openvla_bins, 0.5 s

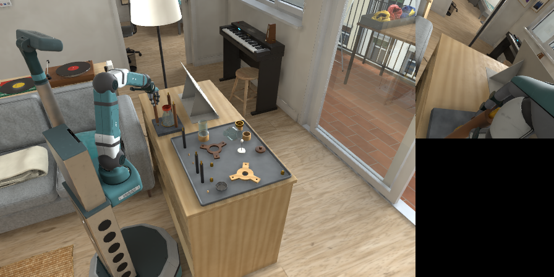R -322 -216 1764, 3 79 62, 25 -60 76, 10, tips 15 31 124, 21 60 125, 4 53 125. Base. Camera 1094, -4 -79 -62

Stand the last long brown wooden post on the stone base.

130 133 130 132 129 130 0 128 128 128 128 128 128 128 128 128 128 128 128
